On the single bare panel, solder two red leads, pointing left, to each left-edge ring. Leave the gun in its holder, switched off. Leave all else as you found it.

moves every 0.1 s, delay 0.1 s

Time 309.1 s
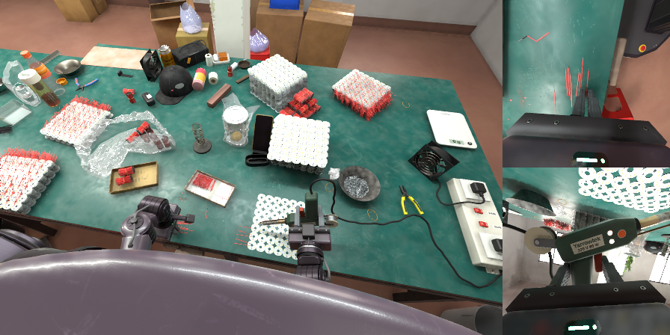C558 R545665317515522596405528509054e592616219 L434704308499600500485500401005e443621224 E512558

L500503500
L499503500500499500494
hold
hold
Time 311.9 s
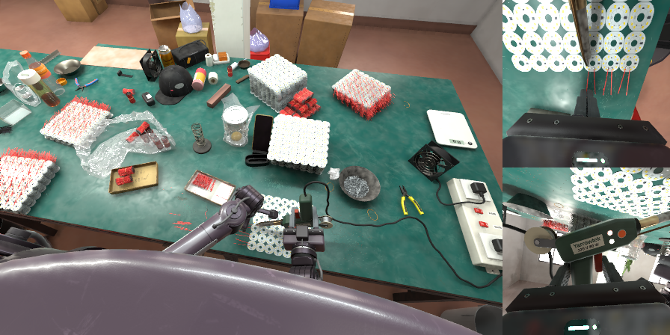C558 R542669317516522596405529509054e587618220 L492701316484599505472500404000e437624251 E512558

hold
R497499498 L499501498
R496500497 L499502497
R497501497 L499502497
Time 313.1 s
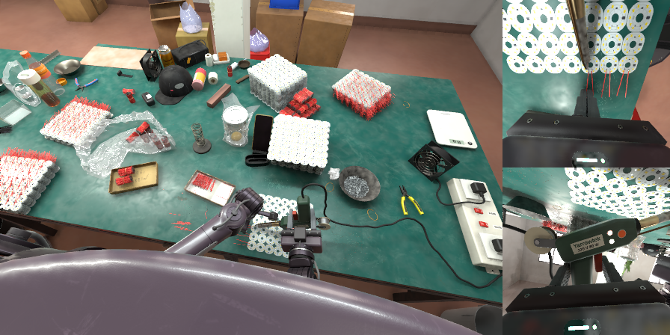C558 R541671317516522596405529509054e585619220 L492703315484599505472500404000e437624251 E512558

hold
hold
hold
hold
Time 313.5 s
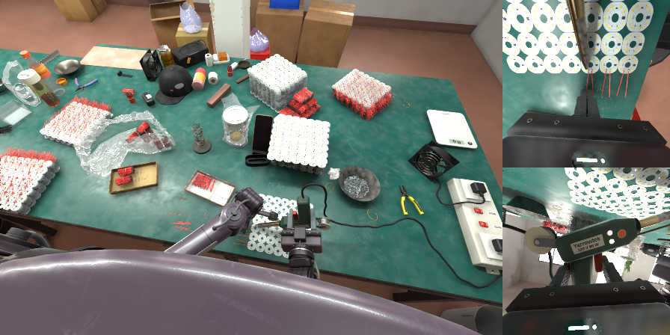C558 R541671317516522596405529509054e585619220 L492703315484599505472500404000e437624251 E512558

hold
hold
hold
R502496499
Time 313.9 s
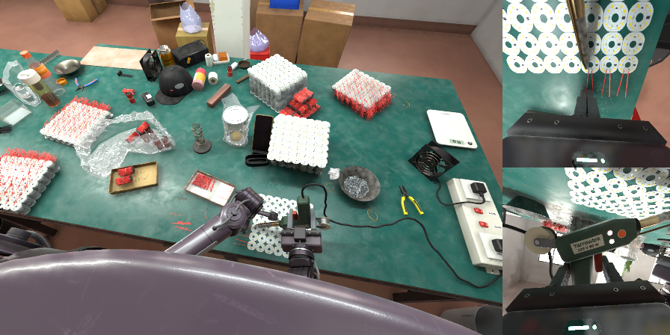C558 R541671317516522596405529509054e585619220 L492703315484599505472500404000e437624251 E512558

R504492499
R506491497
R507492496
R505496497
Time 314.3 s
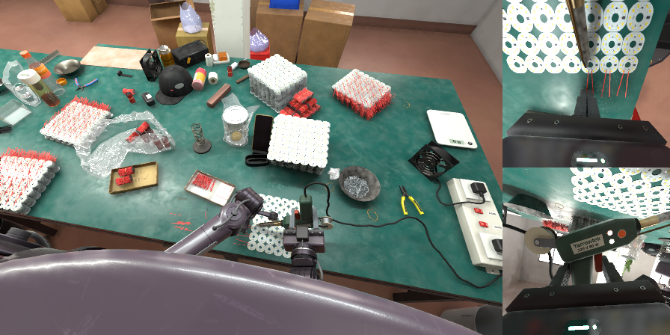C558 R543669316516522596405529509054e588618219 L492703315484599505472500404000e437624251 E512558

hold
R500499499
hold
hold
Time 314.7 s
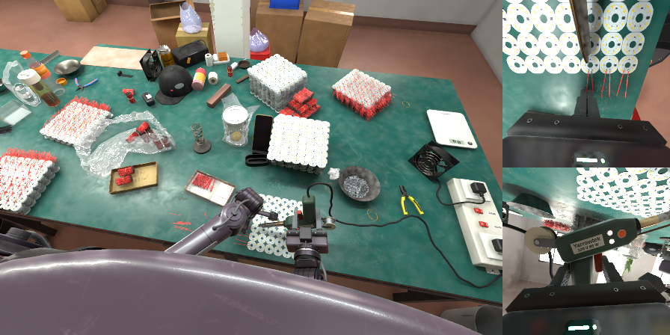C558 R544668316516522596405529509054e589617218 L492703315484599505472500404000e437624251 E512558

L500497499
L499495499
L497496500
L495498501
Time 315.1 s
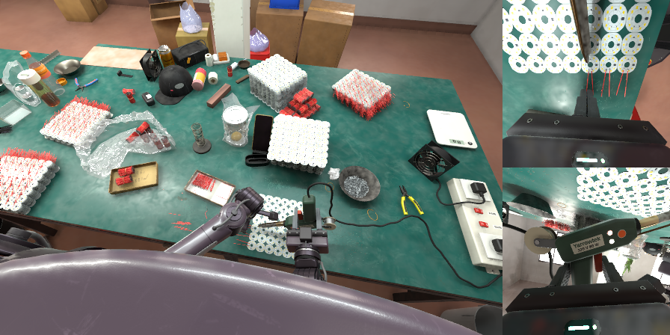C558 R544668316516522596405529509054e589617218 L492702315484599505472500404000e437624251 E512558

hold
hold
hold
R498499500 L501498503
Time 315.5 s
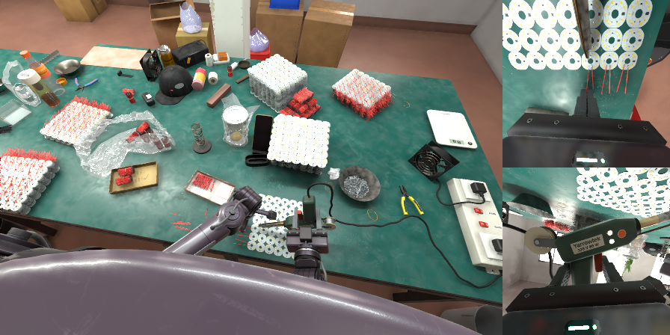C558 R544668316516522596405529509054e589617218 L491701315484599505472500404000e437624250 E512558

R496500501 L502498506
R496501501 L502499503500499500500
R496501501 L501501498
R497500500 L500501496500500500500
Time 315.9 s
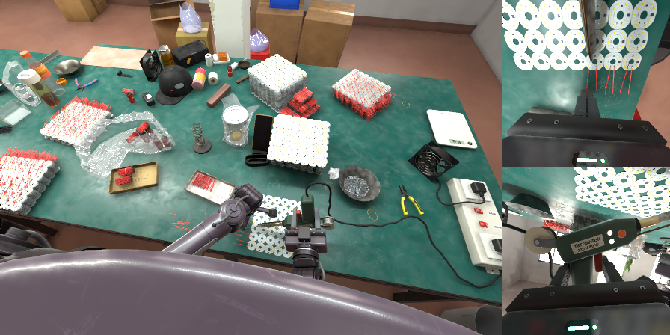C558 R543669316516522596405530509054e588617219 L491701317484599505473500404000e438624252 E512558

hold
L500499499
hold
R499499499
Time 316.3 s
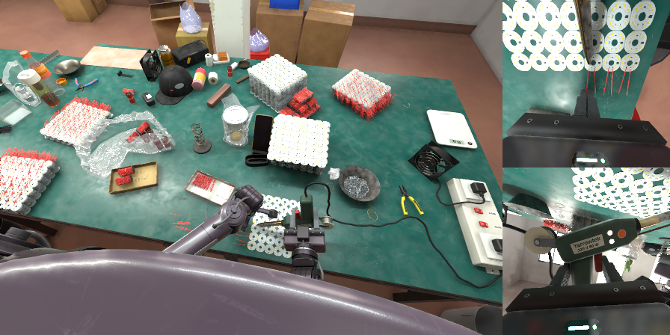C558 R543669317516522596405529509054e587618219 L492701316484599505473500404000e438624252 E512558

hold
hold
hold
R496500499 L500501497
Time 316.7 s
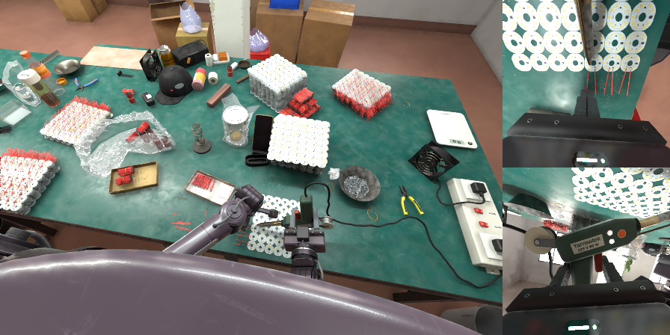C558 R543669316516522596405529509054e587618219 L492701316484599505473500404000e438624252 E512558

R494500500 L500503496
R495501500 L499503496
R497502499 L499503498
R498502499
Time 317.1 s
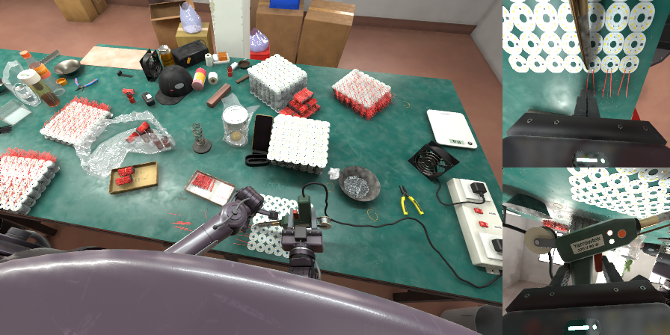C558 R541670317516522596405530509054e586619219 L492702315484599505473500404000e438624251 E512558

R500502499
hold
R500500499
hold
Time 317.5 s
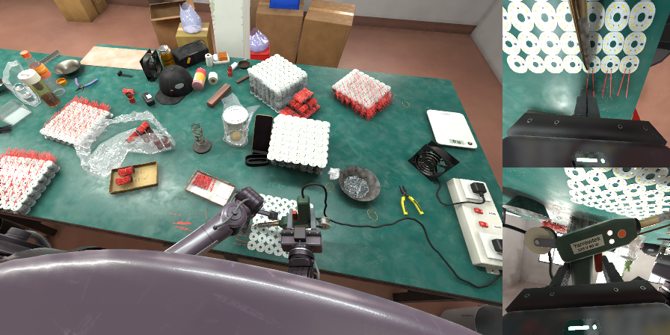C558 R541671317516522596405529509054e585619219 L492703316484599504473500404000e438624251 E512558

R499499499500500498500
hold
hold
hold
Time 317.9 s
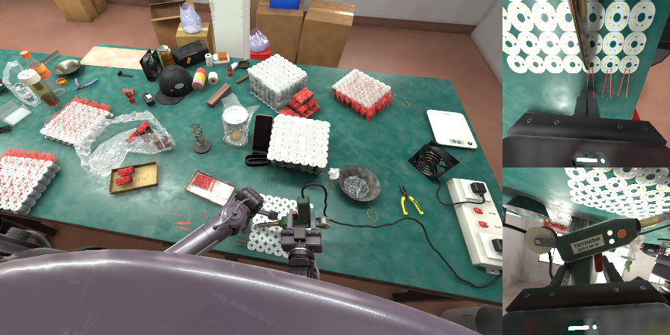C558 R541671317516522596405530509054e585619219 L492703316484599504473500404000e438624251 E512558

hold
hold
hold
hold
